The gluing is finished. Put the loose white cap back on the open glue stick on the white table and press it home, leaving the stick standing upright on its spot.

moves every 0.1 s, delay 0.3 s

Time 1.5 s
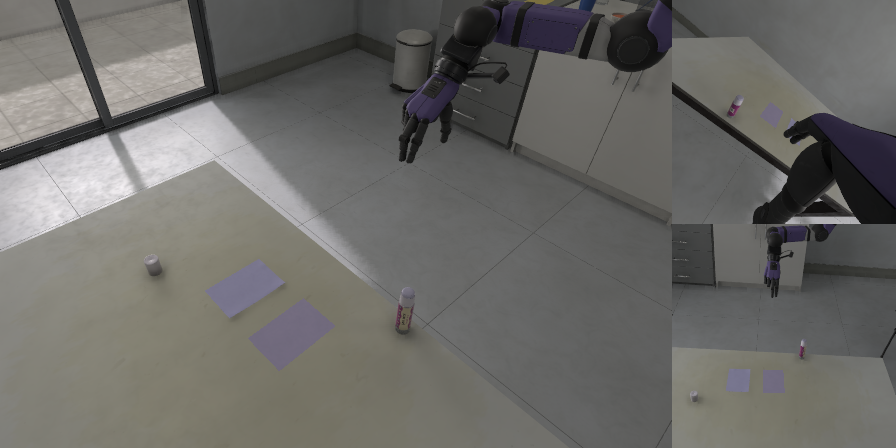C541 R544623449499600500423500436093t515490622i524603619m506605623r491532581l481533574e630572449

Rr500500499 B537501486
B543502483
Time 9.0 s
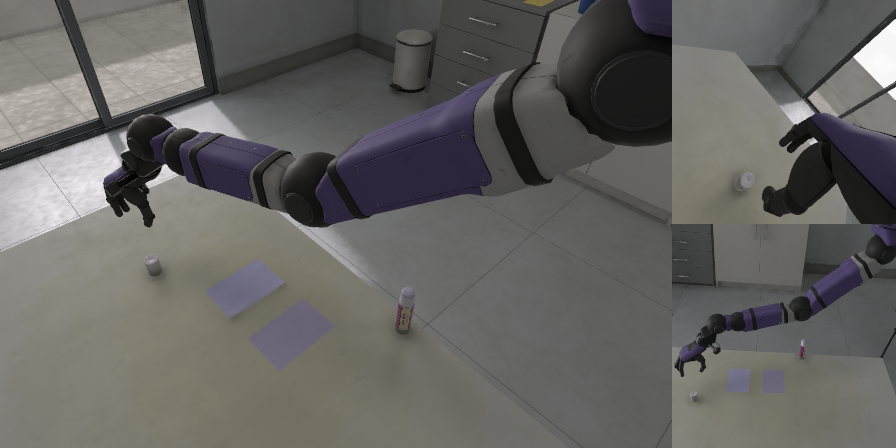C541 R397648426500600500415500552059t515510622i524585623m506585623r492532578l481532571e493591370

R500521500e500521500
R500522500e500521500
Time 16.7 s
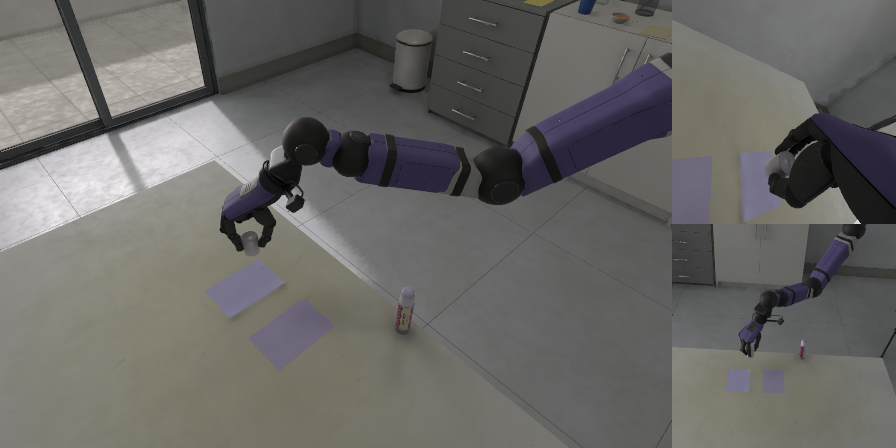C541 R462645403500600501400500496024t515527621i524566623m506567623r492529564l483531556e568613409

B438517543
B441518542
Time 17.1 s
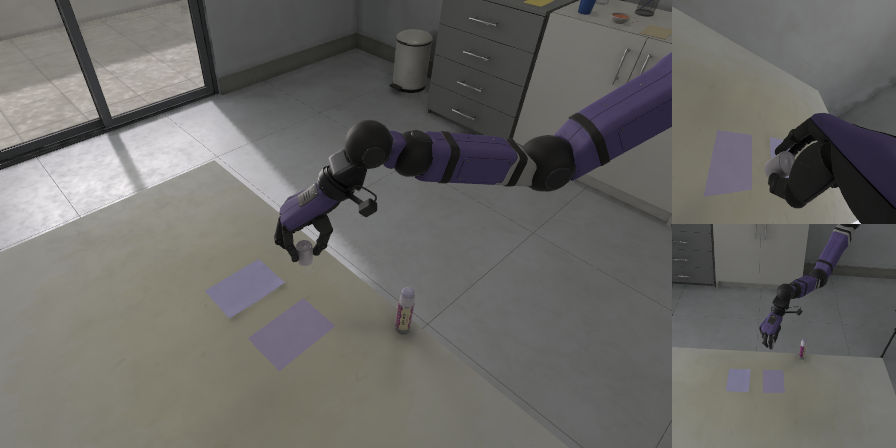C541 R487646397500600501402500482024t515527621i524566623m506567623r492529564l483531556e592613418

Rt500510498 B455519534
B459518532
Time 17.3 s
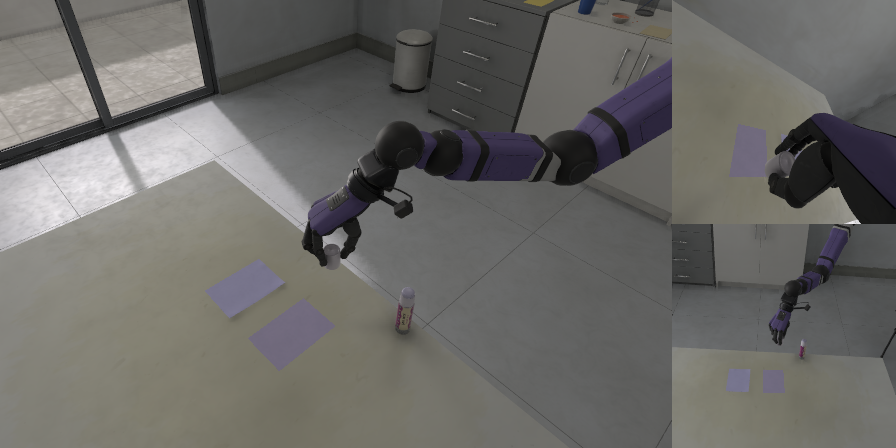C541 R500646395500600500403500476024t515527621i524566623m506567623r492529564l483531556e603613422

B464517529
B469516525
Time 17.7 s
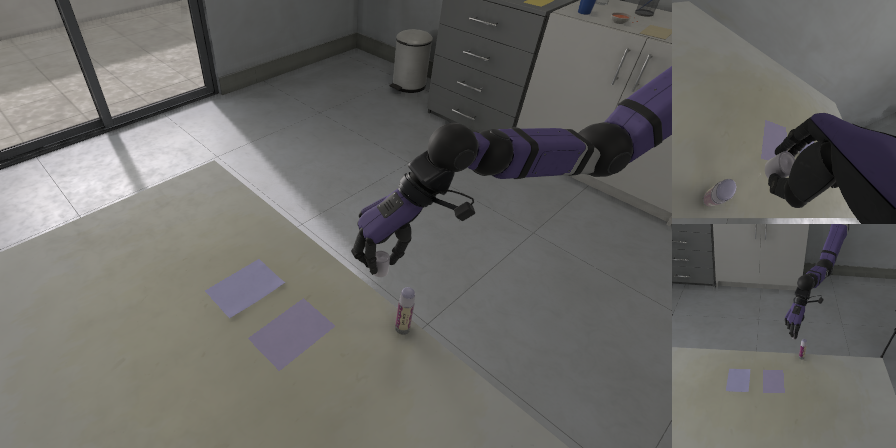C541 R521646390500600500406500466025t515527622i524566623m506567623r492529564l483531556e621613429

B482510515
B487508511
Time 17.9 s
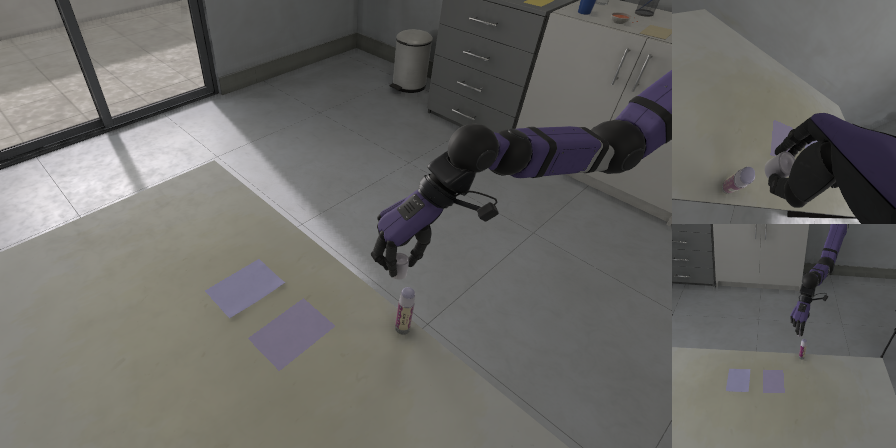C541 R529646389500600500407500463025t515527622i524566623m506567623r492529564l483531556e628613431

B491506508
hold
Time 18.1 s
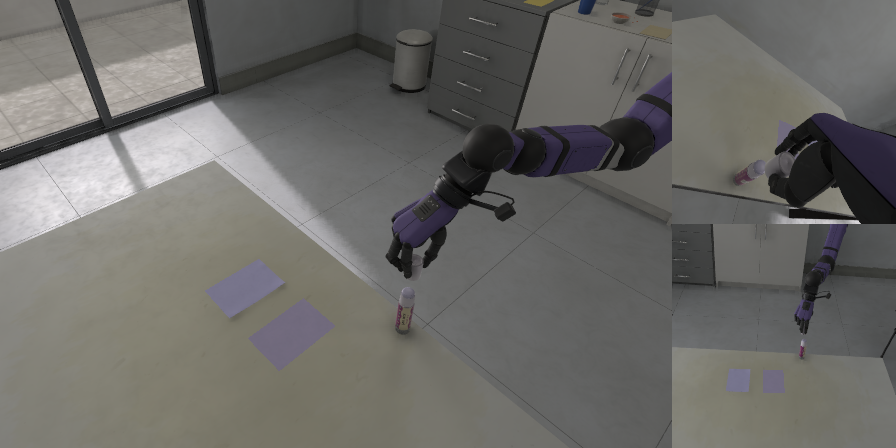C541 R535646388499600500408500460025t515527622i524565623m506567623r492529564l483531556e633613433

hold
hold
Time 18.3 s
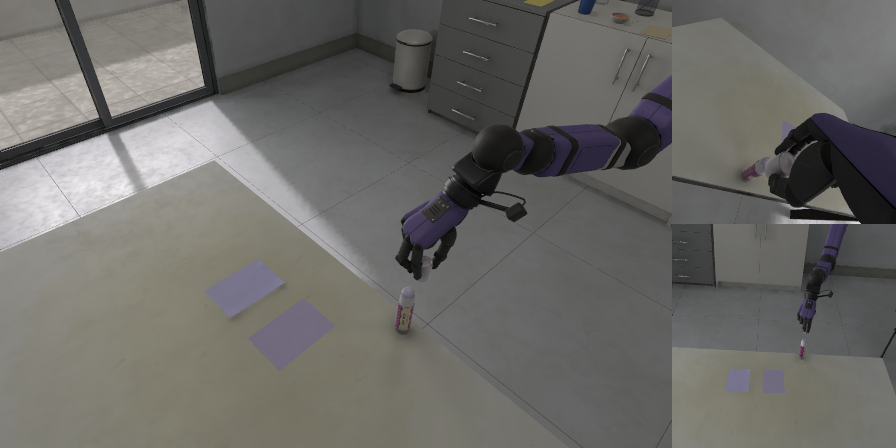C541 R538646387499600500409500459025t515527622i524565623m506567623r492529564l483531556e636613434

hold
hold
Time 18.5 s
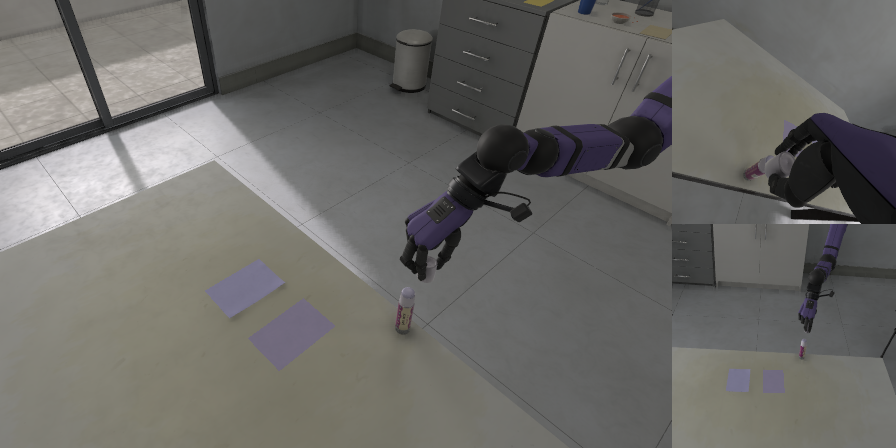C541 R539646387499600500409500458025t515527622i524565623m506567623r492529564l483531556e638613435

hold
R499501500499500501500
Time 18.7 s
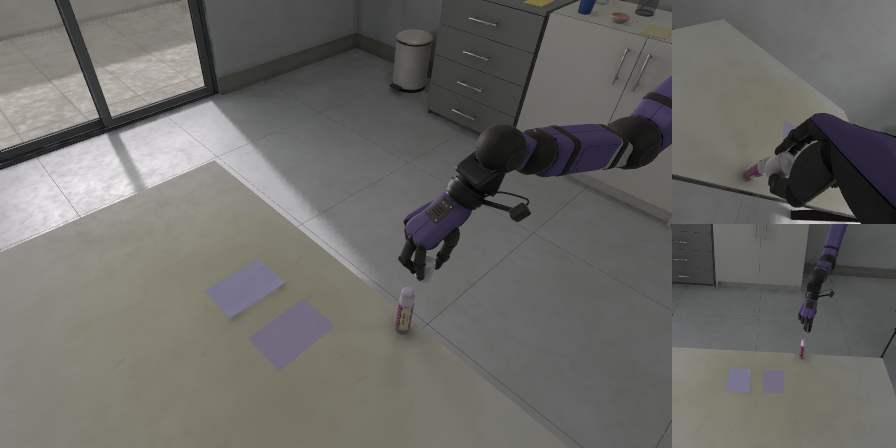C541 R539645387499600500409500459025t515527622i524565623m506567623r492529564l483531556e637613435

R495504498497502507500
R491507498494504513500
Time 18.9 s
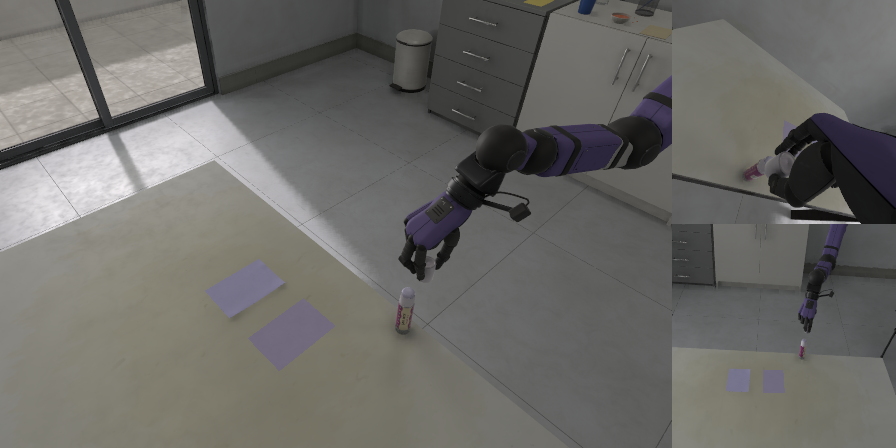C541 R539645387499600500409500459025t515527622i524565623m506567623r492529564l483531556e637613435

R492509497494503512500t501512497i499494499
R494508499496502508500t501513496i498493499m500493498
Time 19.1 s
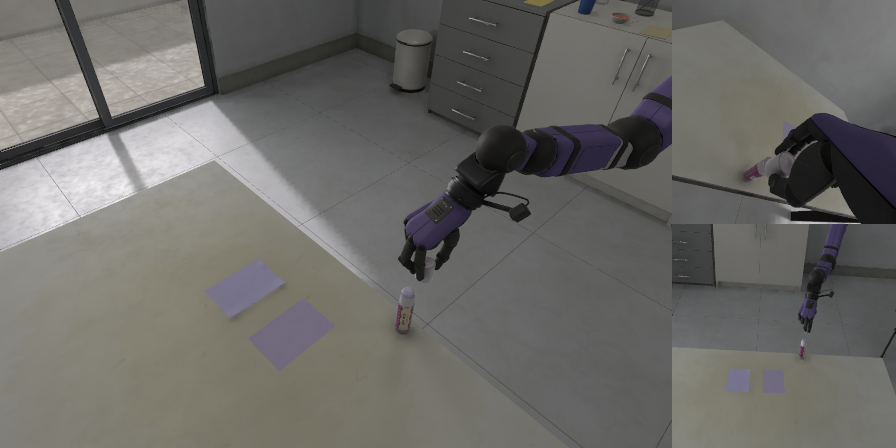C541 R538646387498600499409497459025t515527622i524565623m506567623r492529564l483531556e637614435

R496504499t501514495i498493498m500492497
R500502499500501501500
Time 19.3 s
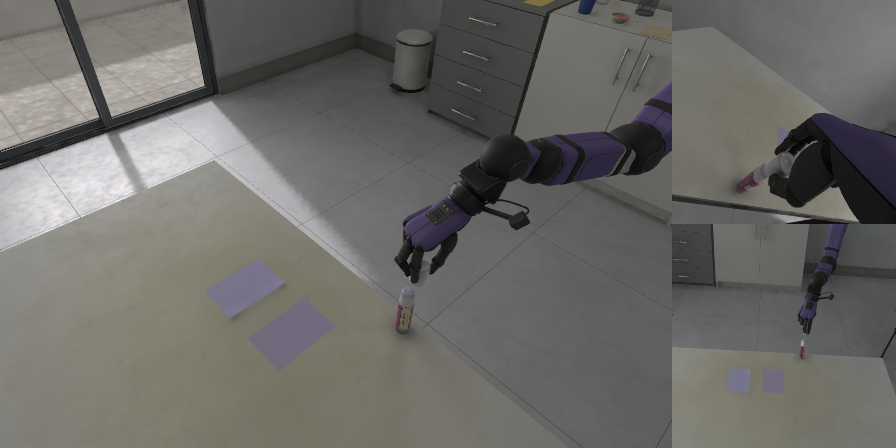C541 R536647386487599495408486462025t515527622i524565623m506567623r492529564l483531556e640617435

Rt501510497i499495499m501494498
hold
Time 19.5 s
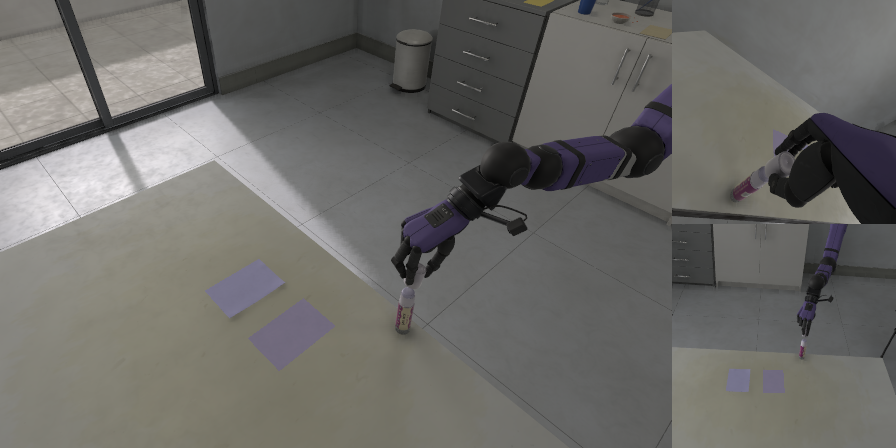C541 R534649386483598493409481463024t515527622i523565623m506567623r492529564l483531556e642619436

R500501500
R500503500500500501500
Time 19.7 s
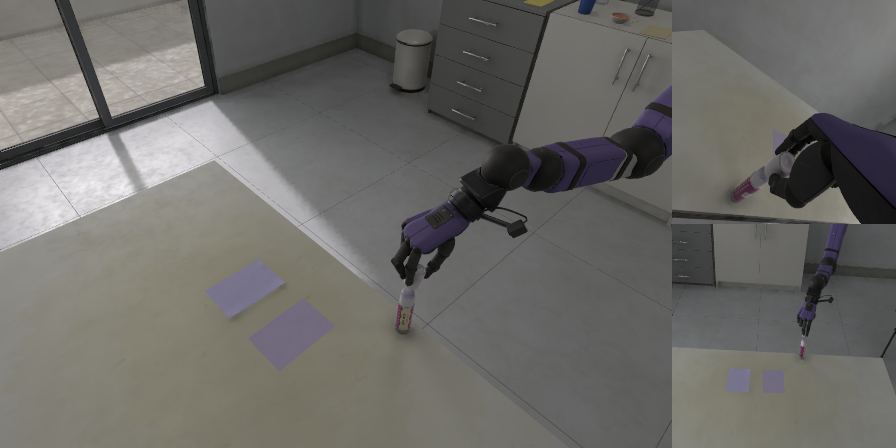C541 R534649386483598493409481464024t515527621i523565623m506567622r492529564l483531556e642620436

R500505500
R500506500500500501500
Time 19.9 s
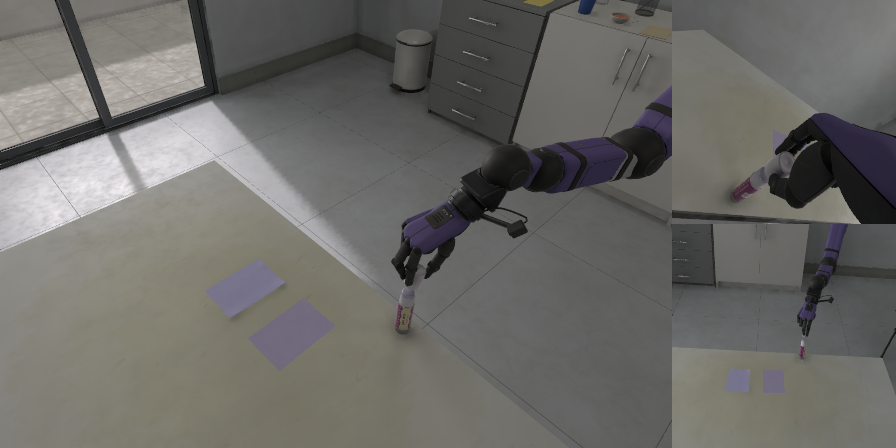C541 R534649386482598493409481464025t515527622i523566623m507567623r492529564l483531556e643620436

R499505500
R499505499500500501500t501512497i499494498
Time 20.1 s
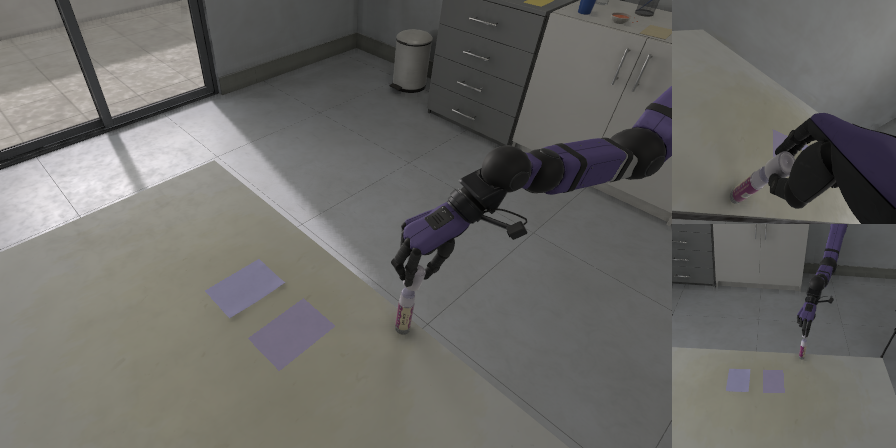C541 R534650386482598493409480464025t515527622i523566623m507567623r492529564l483531556e643620436

R500506500
R500506500
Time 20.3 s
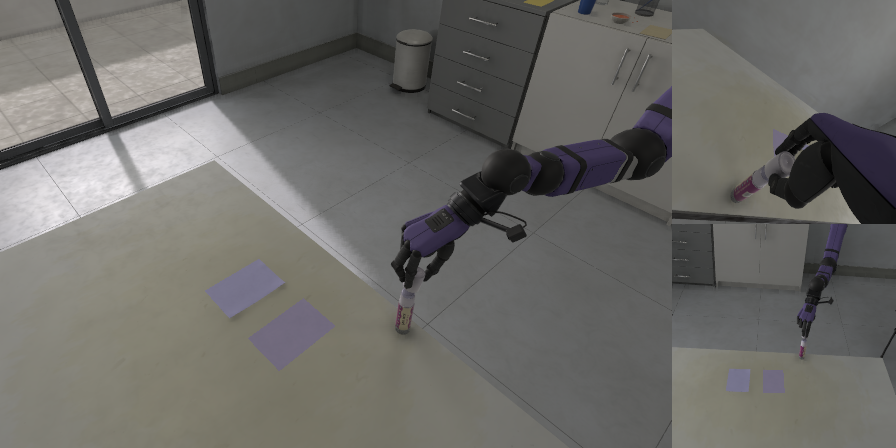C541 R534651386481598493409480464025t515527622i523566623m507567623r492529564l483531556e643620436

R500506500
R500505500
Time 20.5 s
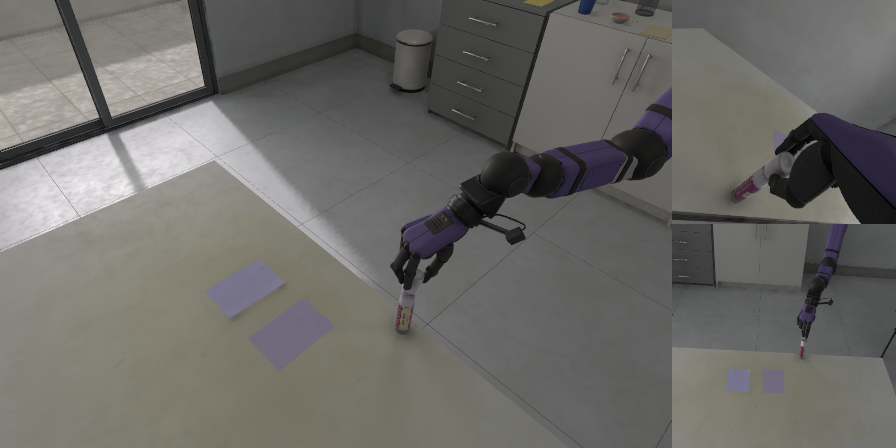C541 R534652386481598493409479464025t515527622i523566623m507567623r492529564l483531556e643621436

R500505500
R499504500
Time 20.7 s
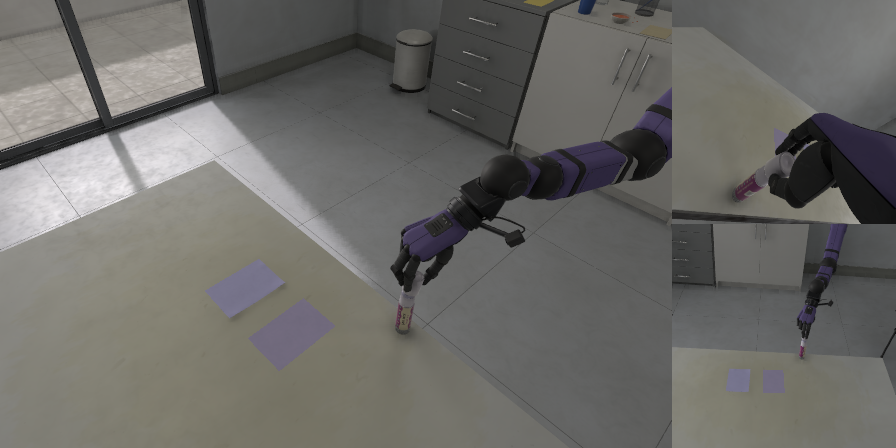C541 R534653386480598493409479464025t515527622i523565622m507567623r492529564l483531556e644621436

R498501499
R498500499
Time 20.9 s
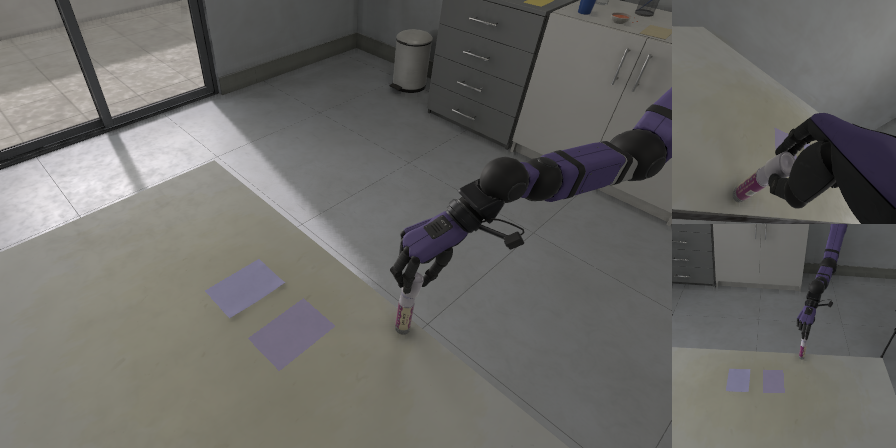C541 R534654386480598493409479464025t515527622i523565622m507567623r492529564l483531556e644621436

R498500499t502513496m499493497
R497500499501500499500
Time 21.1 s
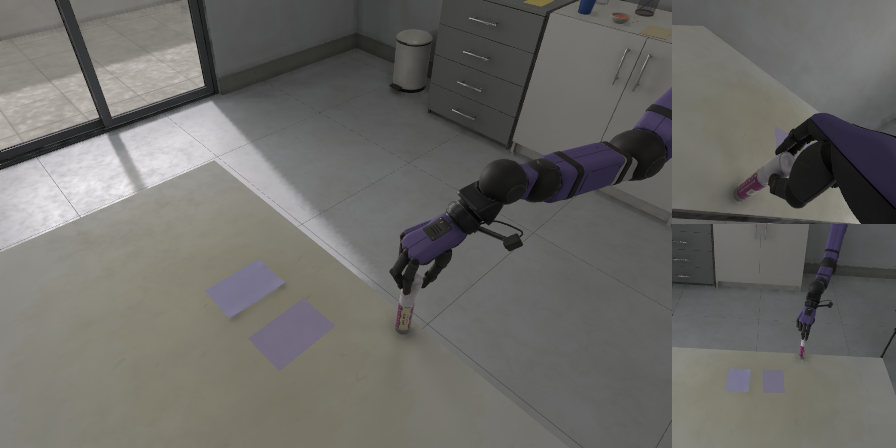C541 R534655386481598493409479464025t515527622i523565622m507567623r492529564l483531556e644621436

R497500498502500496500
R497500498503500493500
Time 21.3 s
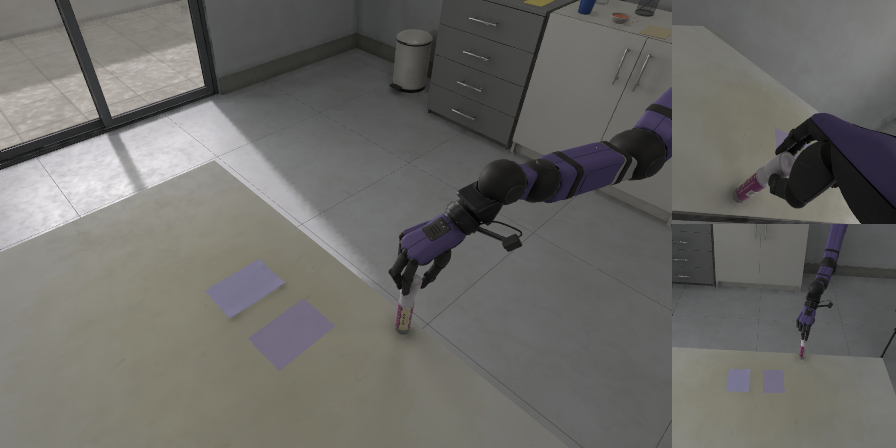C541 R533655385480598493409479464025t515527622i523565622m507567623r492529564l483531556e643621436

R497501499503500492500
R497502500503500492500
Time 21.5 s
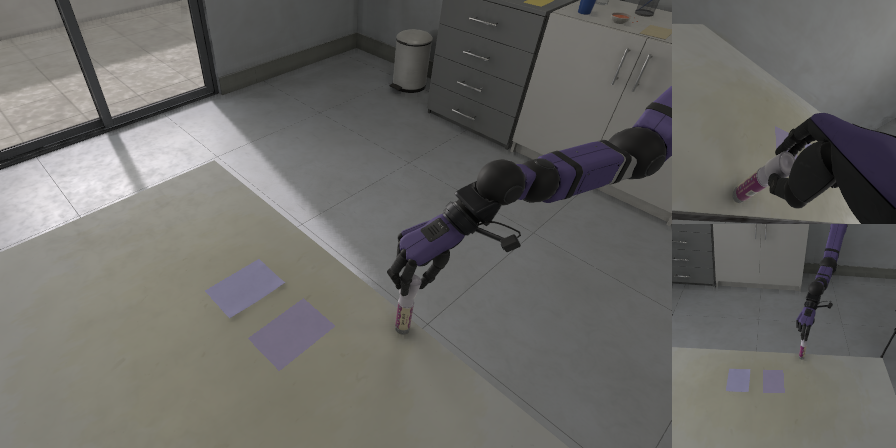C541 R533655385482598494409481464024t515527622i523566622m506567622r492529564l483531556e643620435

R498503500503500492500
R499503499503500494500
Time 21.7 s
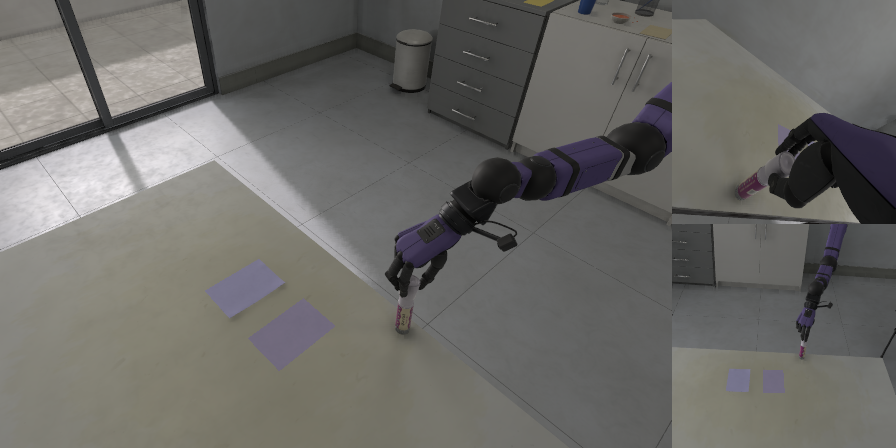C541 R532656385488599496408487463024t515527622i523566622m506567622r492529564l483531556e640616434

R500504500
R501506500
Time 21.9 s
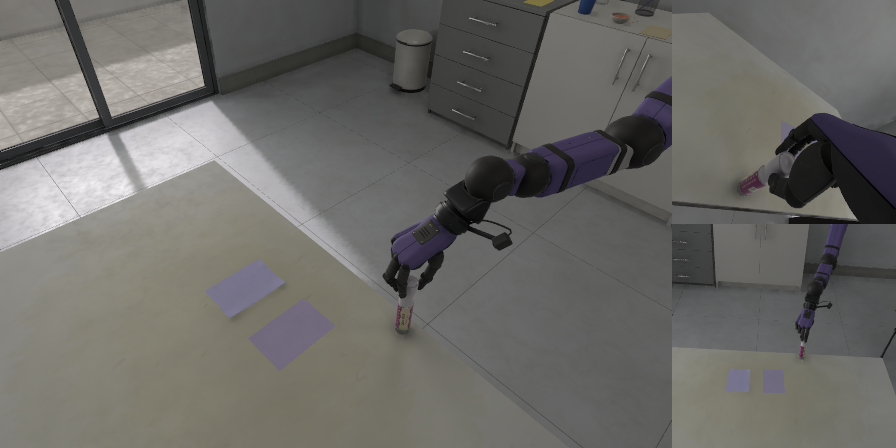C541 R532656385493600498407493463024t515527622i523566622m506567622r492529564l483531556e637612433

R501507501
R500506500
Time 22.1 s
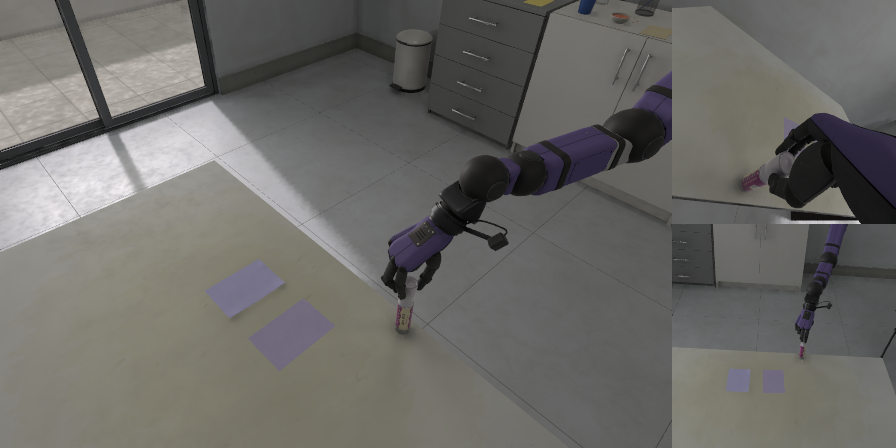C541 R532657385497600500407497463024t515527622i523566622m506567622r492529564l483531556e634608432

R500506499
R500506500
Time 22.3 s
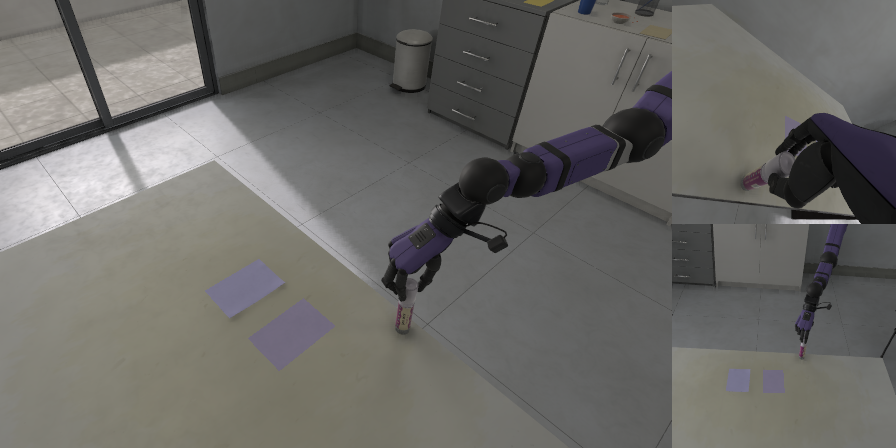C541 R532658385497600500407498463024t515527622i523566622m506567622r492529564l483531556e634608432

R500504500t500512496i500494499m500494498
R500503500
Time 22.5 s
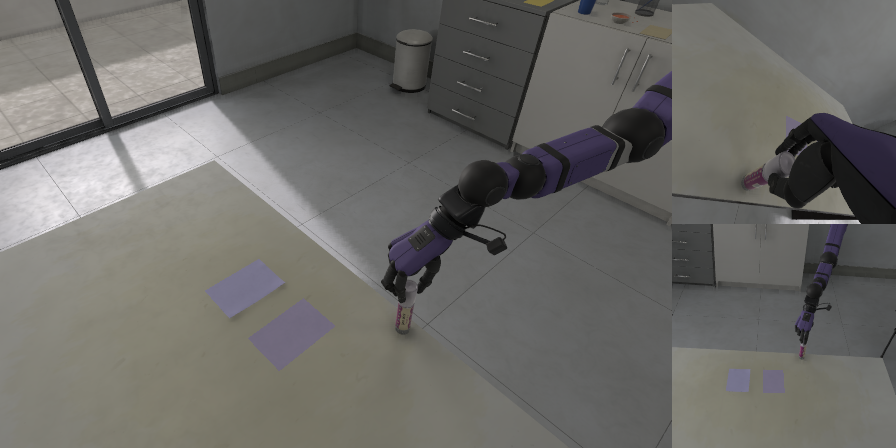C541 R532660385497600500407498463024t515527622i523566622m506567622r492529564l483531556e634608432

R500503500
R500503500
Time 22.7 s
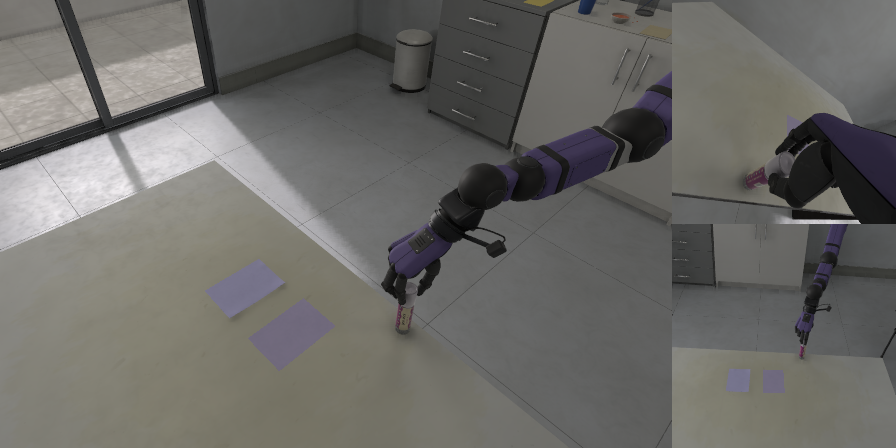C541 R532661385497600500407498463024t515527622i523566622m506567622r492529564l483531556e634608432

R500504500t501513497i499494499m500493498
R501504500500500499500t501515496i499493499m500492498
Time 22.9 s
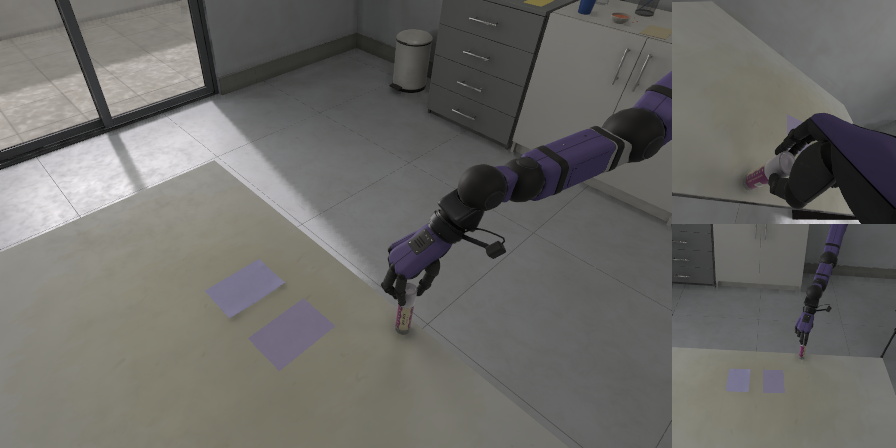C541 R532661385497600500407497463024t515527621i524565623m506567622r492529564l483531556e634608432

R501505500
R501506501i499492498m500491497
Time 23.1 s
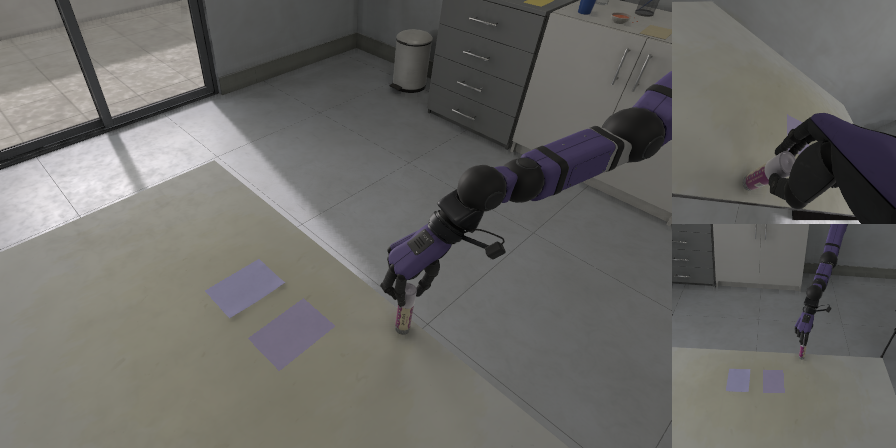C541 R532661385497600500407497463024t515527621i524565623m506567622r492529564l483531556e634607432

R501500500500500500500t501515496
R502500501
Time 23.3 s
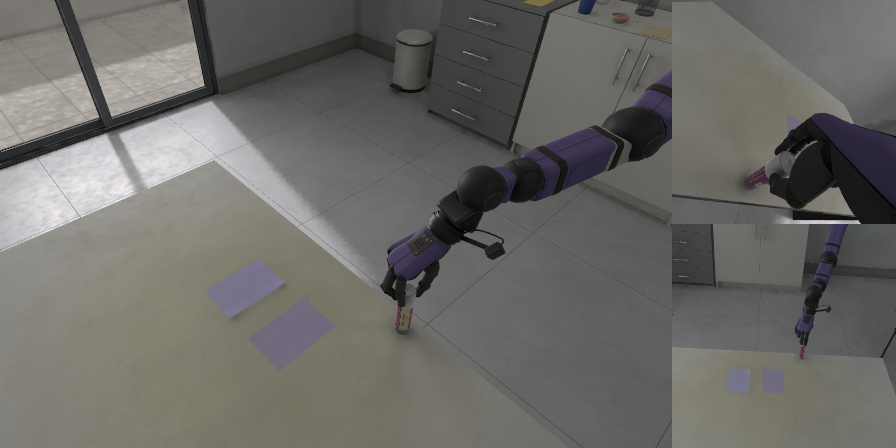C541 R532662385498600500407498463024t515527621i524565623m506567622r492529564l483531556e634607432

hold
hold
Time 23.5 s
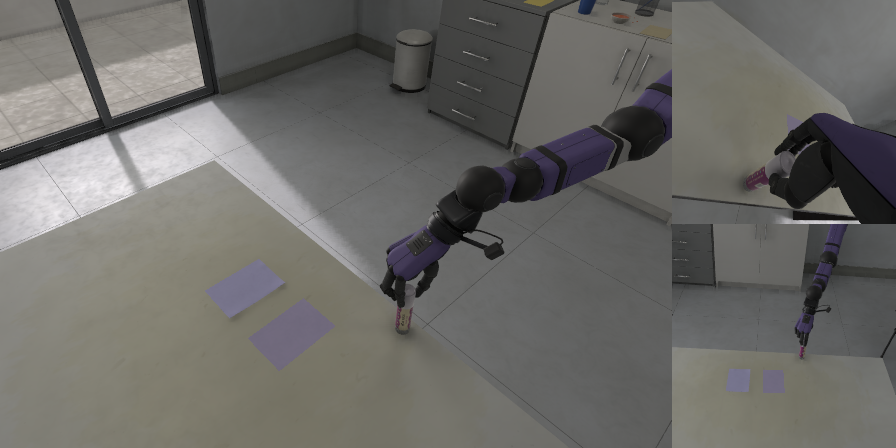C541 R531662385498600500407498463024t515527621i524565623m506567622r492529564l483531556e634607432

R500501500
hold
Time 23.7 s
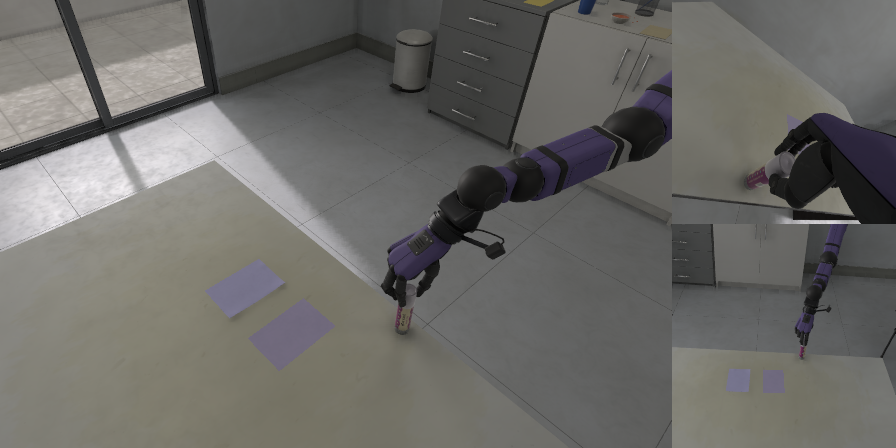C541 R532661385497600500407498463024t514527621i524564623m506567622r492529564l483531556e634607432

Rt502514497i498494499m500493498
Rt501506499i499498500m500497499r500500499
Rt500499500i500501500m500501500r500500501l500500501
R501501501t500498500i501501500m500502500r499500500l499500500
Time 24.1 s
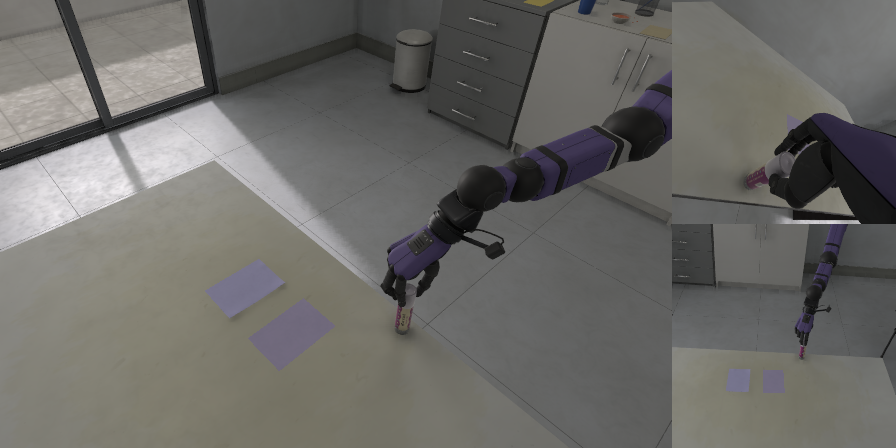C541 R532661385497600500407498463024t514527622i524565623m506567623r492529564l483531556e634607432

Rt500497500i501503500m500503500r500500499l500500499
Rt500496500i500504500m500504500r500500499l501500500
Rt500490500i500512500m500510500r500500503l500501504
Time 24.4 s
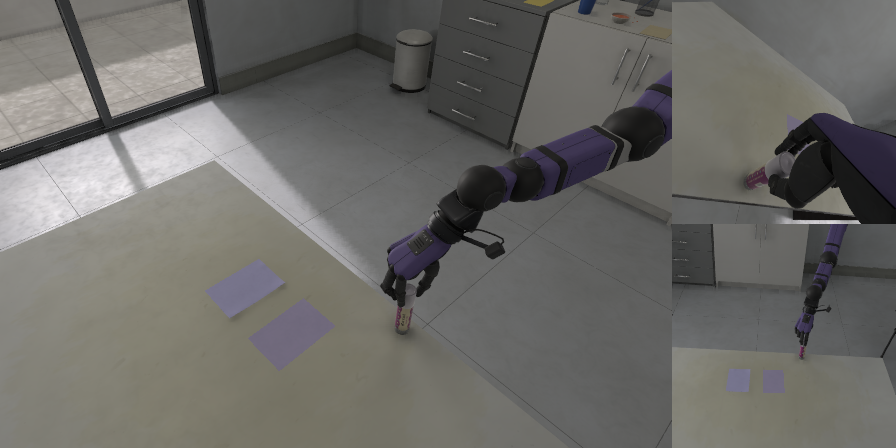C541 R532661385498600500407498463027t514525622i524566623m506568623r492529565l483531556e634607432

Rt501489500i499513500m500511500r499501506l500500506
Ri499510500m500509500l500500510
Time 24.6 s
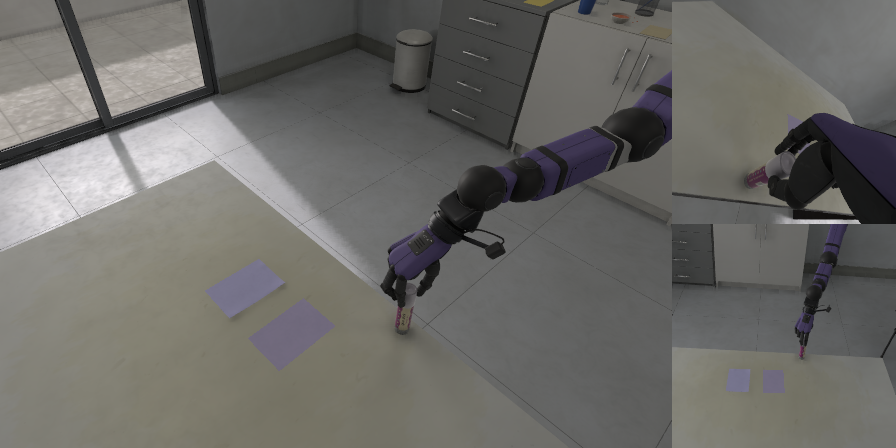C541 R532662385498600500407498463030t514524622i525568623m506570623r492529564l483531556e634607432

Rr500500506l500500506
Rt500499500i500502500r500500506l500500506
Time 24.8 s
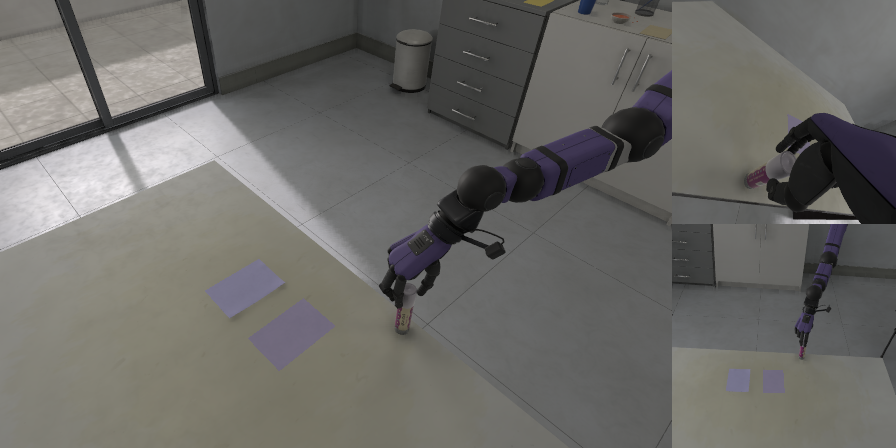C541 R532662385498600500407498463042t514518622i525575623m506576623r492529566l483531558e634607432

R500495500l500500505
R500489500i500501500r500501503l500501504
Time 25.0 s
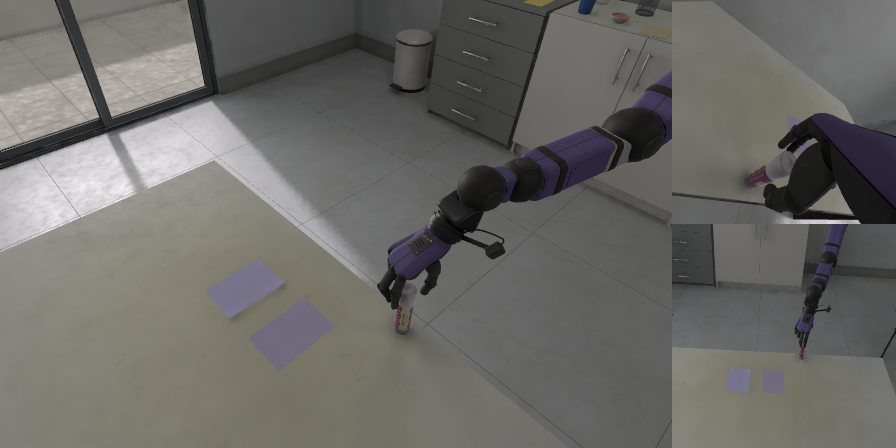C541 R532662385498600500407498463053t515513622i524581623m506582623r492530571l482531563e634607432

R500484500
R501480500r500501501l500501502
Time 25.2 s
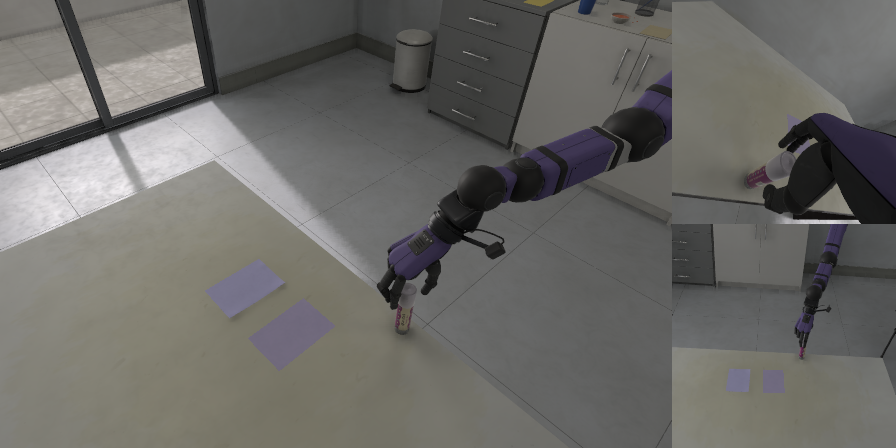C541 R532662385498600500407498463054t515513622i524582623m506582623r492530575l482531566e634607432

R504472501r499501501l500501502
R507465503
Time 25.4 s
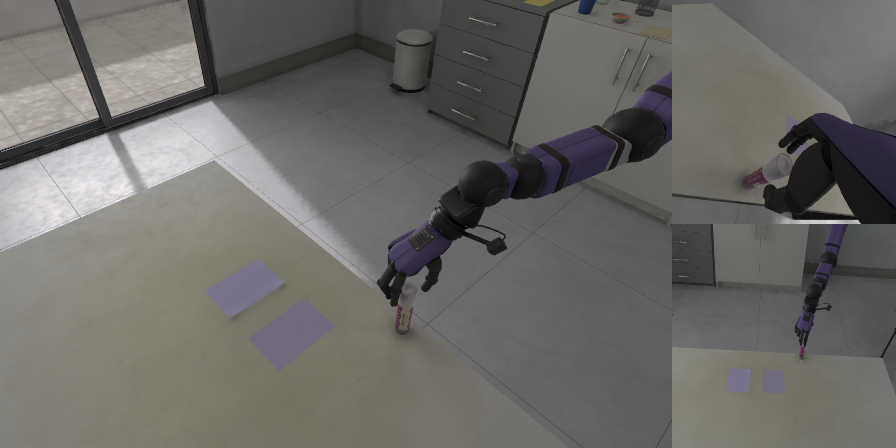C541 R532659385497600500407498463054t515513622i524582623m506582623r492530577l482531569e634608432

R509463504
R510465505
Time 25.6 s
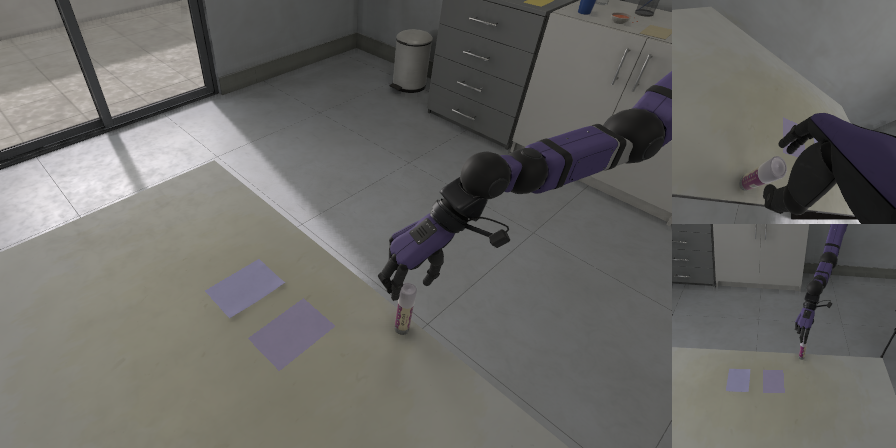C541 R532654385497600500407498463055t515513622i524582623m506582623r492531577l482532569e635608432

R510472505
R509479504
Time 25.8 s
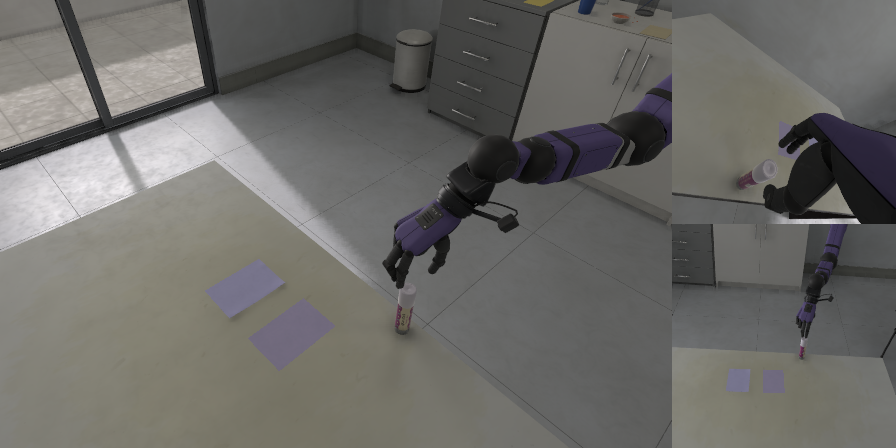C541 R534646386497600500407497463055t515513622i524582623m506582623r491531578l482532570e635610432

R506487502
R502495501
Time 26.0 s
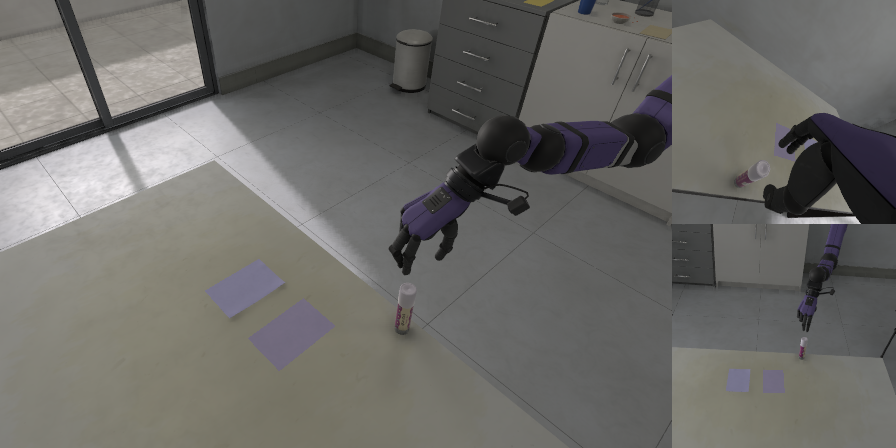C541 R537639387497600500407497463055t515513622i524582623m506582623r491531578l481532570e636611432

hold
hold
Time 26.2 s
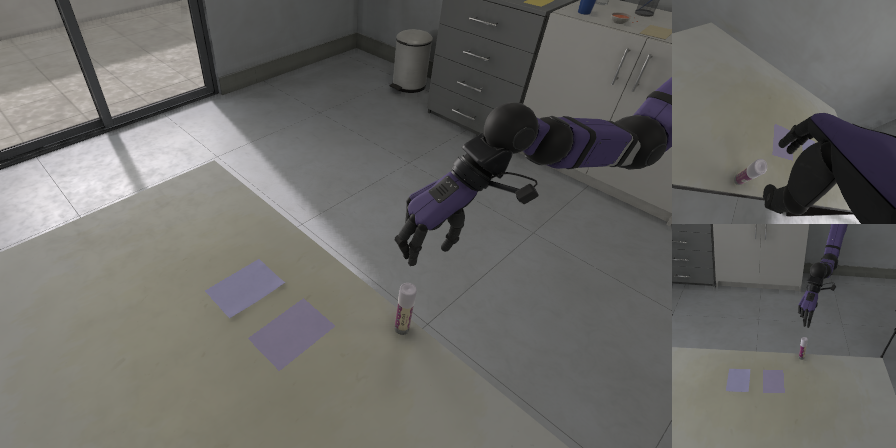C541 R538635388497600500407497463055t515513622i524582623m506582623r491531578l481532570e637611432

hold
hold
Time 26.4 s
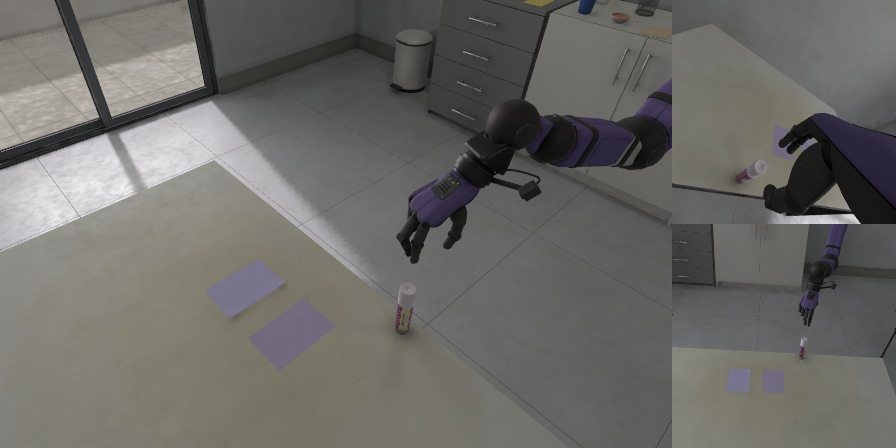C541 R539634388497600500407498463055t515513622i524582623m506582623r491531578l481532570e637611431

hold
hold
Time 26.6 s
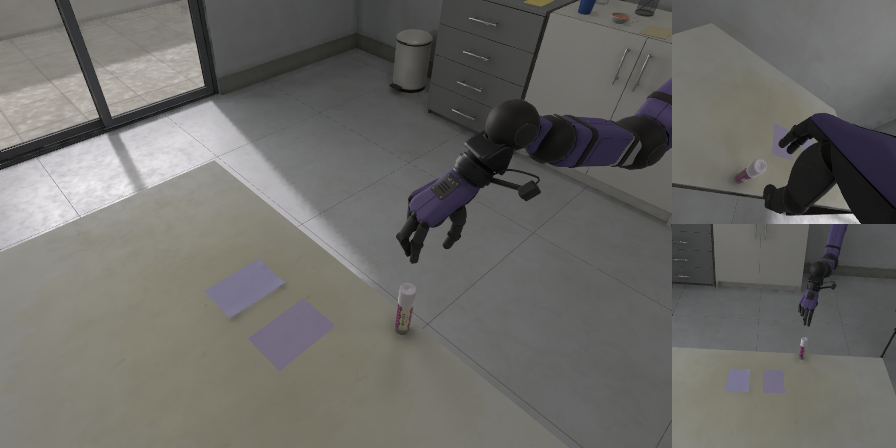C541 R539634388498600500407498463055t515513622i524582623m506582623r491531578l481532570e637611431

hold
hold
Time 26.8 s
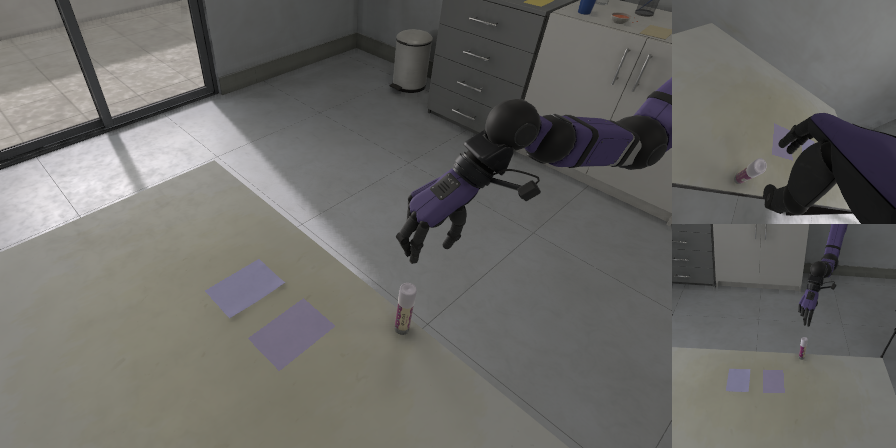C541 R539634388498600500407498463055t515513622i524582623m506582623r491531578l481532570e637611431

hold
hold
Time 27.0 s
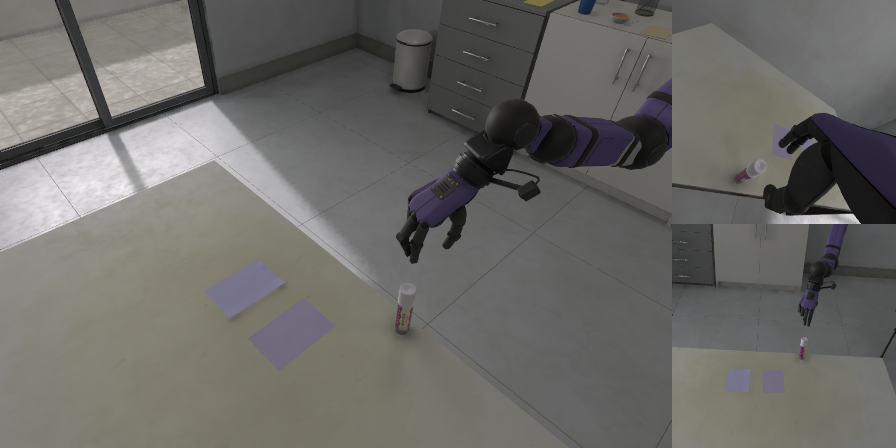C541 R539634388498600500407498463055t515513622i524582623m506582623r491531578l481532570e637611431

hold
hold
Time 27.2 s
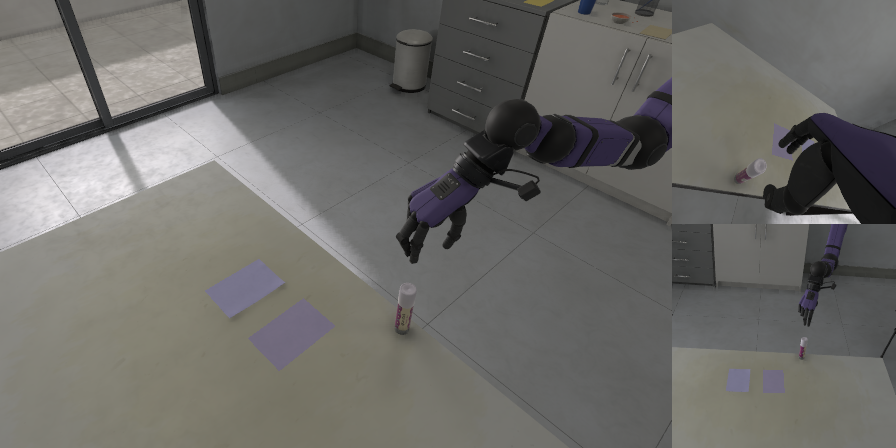C541 R539634388498600500407498463055t515513622i524582623m506582623r491531578l481532570e637611431

done
